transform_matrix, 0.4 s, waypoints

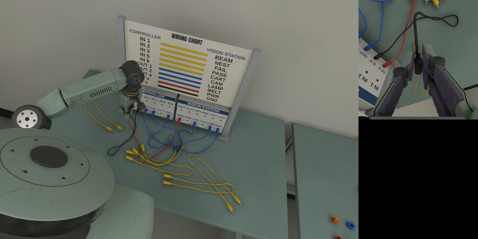R 669 76 201, 8 15 -99, -86 51 0, 12. Base. Camera -32 -233 1041, 66 8 -75, 24 -96 12
matrix: -0.507 -0.858 0.084 0.669 -0.845 0.514 0.147 0.076 -0.170 0.004 -0.986 0.201; gripper: 0.012
base: 0.000 0.000 0.000

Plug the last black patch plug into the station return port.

matrix: -0.825 -0.547 0.142 0.696 -0.539 0.837 0.093 -0.040 -0.170 0.001 -0.986 0.174; gripper: 0.000
